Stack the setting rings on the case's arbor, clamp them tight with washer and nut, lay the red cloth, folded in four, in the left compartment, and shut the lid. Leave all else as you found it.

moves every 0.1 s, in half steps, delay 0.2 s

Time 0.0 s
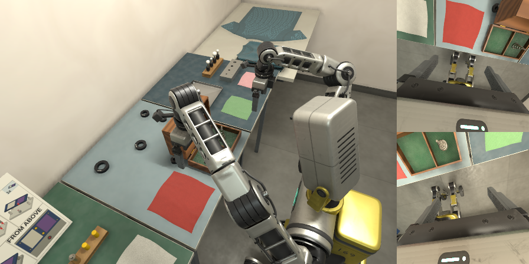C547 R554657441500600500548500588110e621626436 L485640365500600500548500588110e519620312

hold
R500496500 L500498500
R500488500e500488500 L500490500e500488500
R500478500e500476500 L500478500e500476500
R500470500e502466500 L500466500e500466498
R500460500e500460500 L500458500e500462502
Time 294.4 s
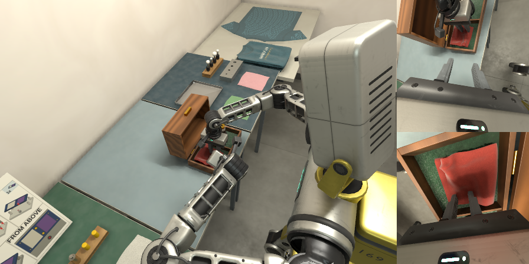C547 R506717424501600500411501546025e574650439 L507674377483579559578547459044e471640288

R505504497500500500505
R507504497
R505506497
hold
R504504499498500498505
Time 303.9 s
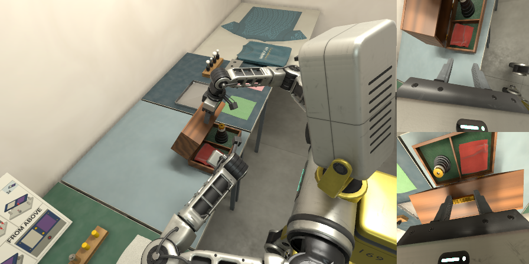C547 R502670434479597511455500411050e581631444 L507674377483579559578547459044e471640288

R524512485503500505500
R517510488 L500500500
R510506492
R501502494500500500500
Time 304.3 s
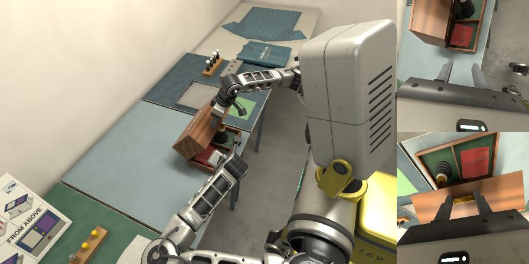C547 R508673430474596514454500411050e589633445 L507674377483579559578547459044e471640288

Re498494500
hold
hold
R503502497502500502500
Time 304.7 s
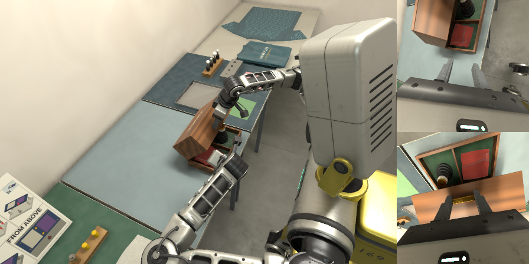C547 R509674430474595514454500411050e591633445 L507674377483579559578547459044e471640288

R508506494
R515512489503500505500
R521516488503500505500
R522520486503500505500
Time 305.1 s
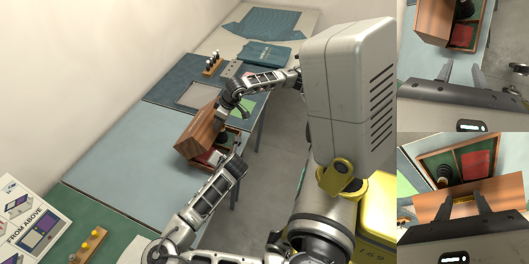C547 R510675429472595515454500411050e593633445 L507674377483579559578547459044e471640288

R522520486505500507500
R522522486505500507500
R521524488503500505500
R519524488503500505500
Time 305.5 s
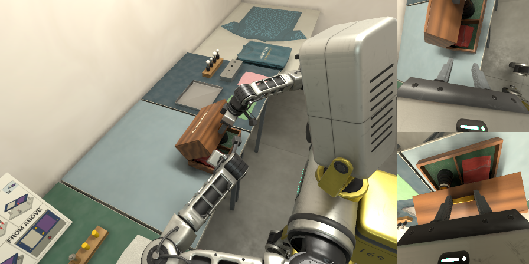C547 R515679426466593518454500411050e600634445 L507674377483579559578547459044e471640288

R519524490503500505500
R517526489505500505500
R517526489505500507500
R515526489503500507500
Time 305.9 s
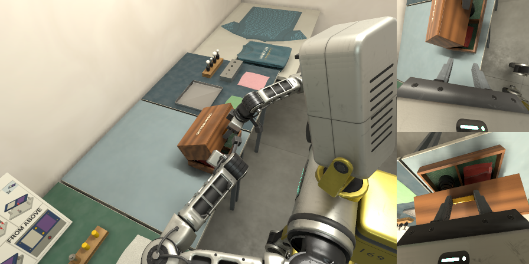C547 R520684424462591520454500411050e606634444 L507674377483579559578547459044e471640288

R514528491503500505500
R514528491503500505500
R512528492505500507500
R512530492505500507500
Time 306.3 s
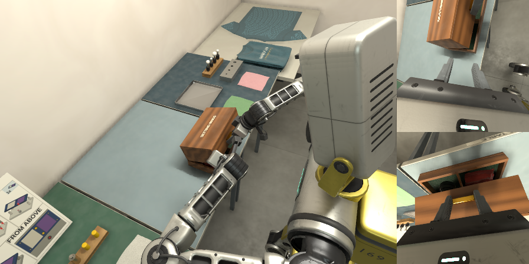C547 R524691422458588522454500411050e611635443 L507674377483579559578547459044e471640288

R510528492503500505500
R507522495503500503500
R503514497
R501506496
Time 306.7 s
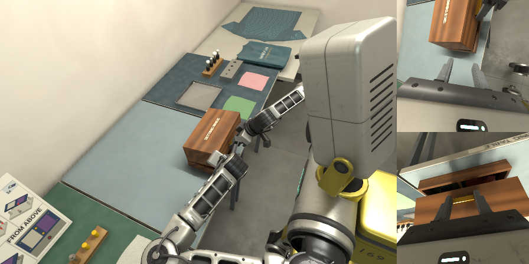C547 R526697421453585524454500411050e614637442 L507674377483579559578547459044e471640288

R500502498500500500500
hold
hold
hold
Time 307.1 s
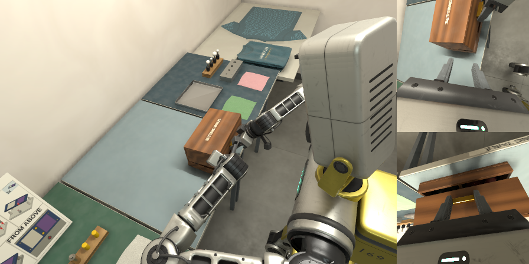C547 R527699421453584525454500411050e614637442 L507674377483579559578547459044e471640288

hold
R500500498
R500504498502500500500
R500504498
R500504498500500500500
R500504498500500500500
R500504498
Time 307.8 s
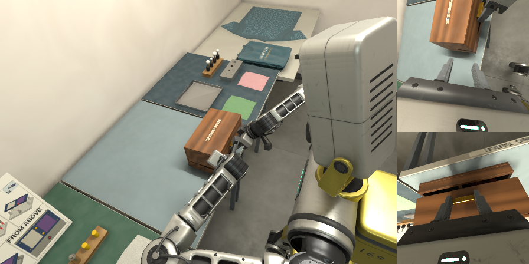C547 R527699421452584525454500411050e614638442 L507674377483579559578547459044e471640288

R500504498502500500500
R500504498
R500504498502500500500
R500504498
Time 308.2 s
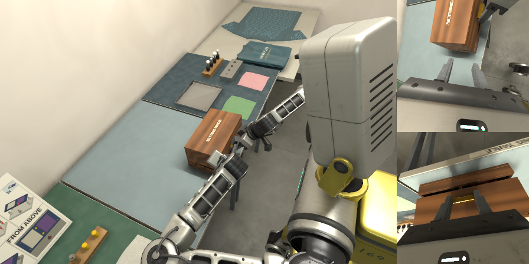C547 R527700420451584525454500411050e615638442 L507674377483579559578547459044e471640288

R500504498500500500500
R500504498
R500504498502500500500
R500504498
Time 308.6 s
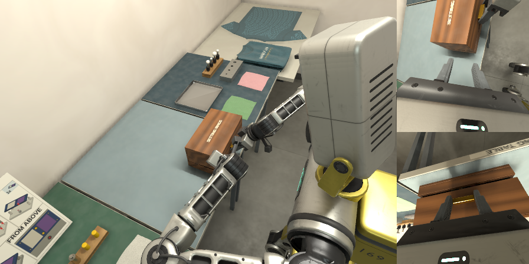C547 R527701420451583526454500411050e615638442 L507674377483579559578547459044e471640288

R500504498
R500504498502500500500
R500506498
R500506498
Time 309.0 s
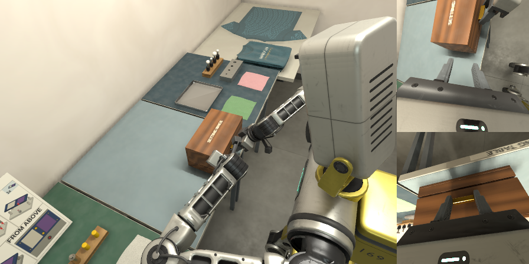C547 R528703420450583526454500411050e615639442 L507674377483579559578547459044e471640288

R500504498500500500500
R500504498
R500506498
R500508498500500500500
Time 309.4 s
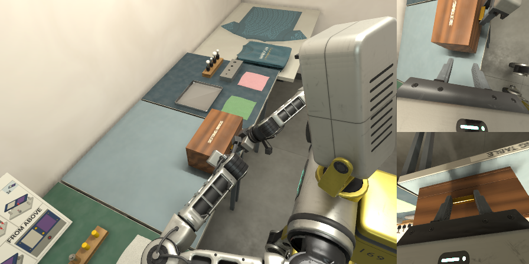C547 R528703420450582527454501411050e615639442 L507674377483579559578547459044e471640288

R500500500
hold
hold
hold
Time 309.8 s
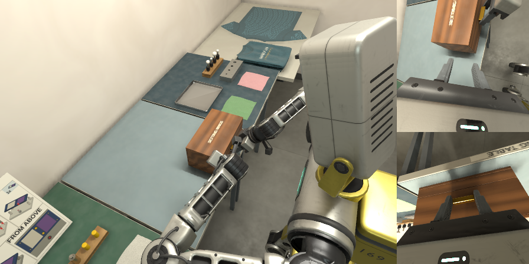C547 R528704420449582527454501411050e615639442 L507674377483579559578547459044e471640288

hold
hold
R500500500500500500518
hold
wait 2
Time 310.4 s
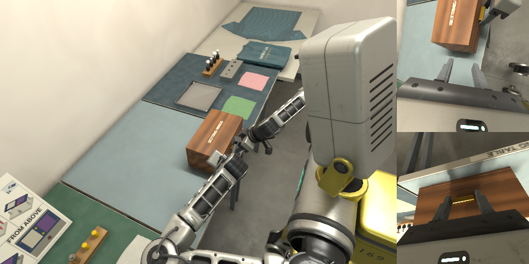C547 R528703420449582527454500411067e615639442 L507674377483579559578547459044e471640288

R500500502500500500503
R507492497499500496500
R516482493496500491500
R518468494493500486500
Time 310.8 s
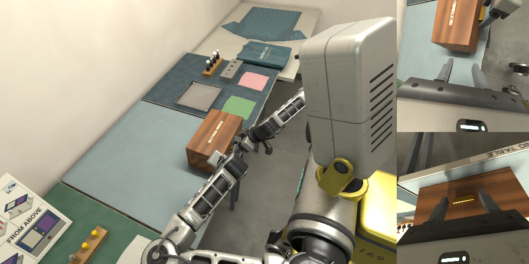C547 R528704420449582527454500411071e615639442 L507674377483579559578547459044e471640288

R519458498491500484505
R520454503492500482500
R521450507492500482500
R522450511491500484500
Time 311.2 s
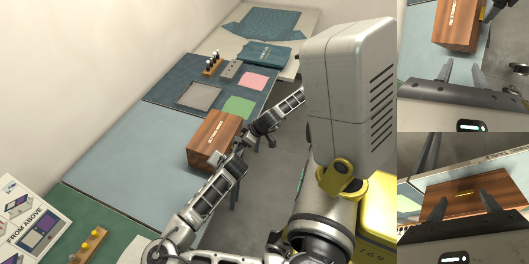C547 R532696419459588522454501411076e617635442 L507674377483579559578547459044e471640288

R525454516491500486500
R527456518493500486500
R528458523494500488504
R529462527494500490500
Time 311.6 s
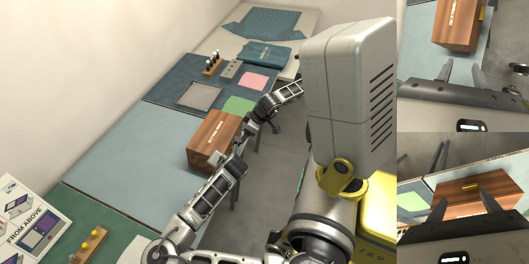C547 R538685422470594516454500411076e621631441 L507674377483579559578547459044e471640288

R530464530494500490500
R532466532496500491497
R531470534496500491500
R524476528495500493500
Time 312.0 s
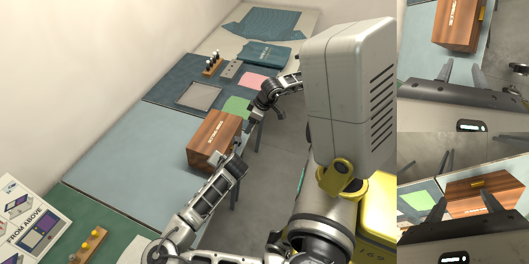C547 R544676428477597512454500411080e626627439 L507674377483579559578547459044e471640288

R516486520497500495500
R508494510
hold
hold
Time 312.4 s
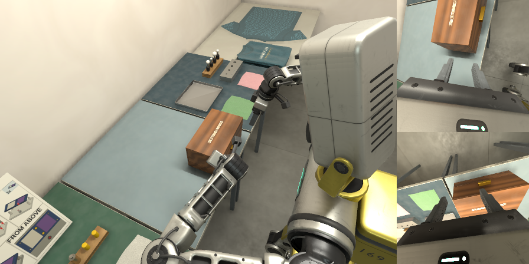C547 R549672433481598509455500411077e631625437 L507674377483579559578547459044e471640288

R500500500
hold
hold
hold
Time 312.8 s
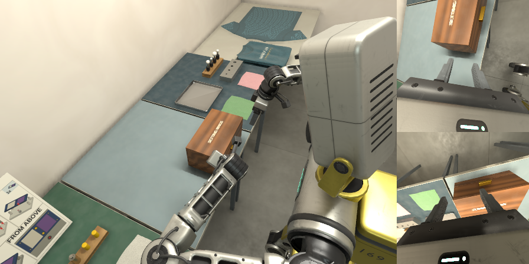C547 R549672433481598509454500411077e631625437 L507674377483579559578547459044e471640288

hold
hold
hold
hold
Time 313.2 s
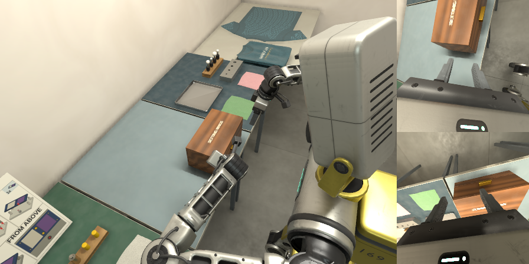C547 R549672433481598509454500411077e631625437 L507674377483579559578547459044e471640288

done
